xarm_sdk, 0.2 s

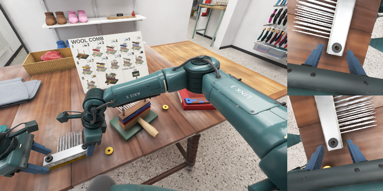R 399 104 39, -4 34 -94, 99 11 0, 57. L 381 245 37, 4 -34 -94, -99 -12 0, 58. Base. Camera 110 -23 489, 73 -21 -65, -28 -96 0
right.set_servo_cartesian([398.7, 103.9, 38.8, -180.0, -20.0, 96.6])
right.set_gripper_position(443)
left.set_servo_cartesian([381.2, 244.8, 37.0, 179.8, -19.8, -82.9])
left.set_gripper_position(446)
base.move(0.0, 0.0, 0.0)

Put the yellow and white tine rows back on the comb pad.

right.set_servo_cartesian([397.2, 109.5, 22.8, -180.1, -20.1, 96.6])
left.set_servo_cartesian([381.5, 238.5, 20.0, 179.9, -19.9, -82.9])
base.move(-0.1, 0.1, 0.0)
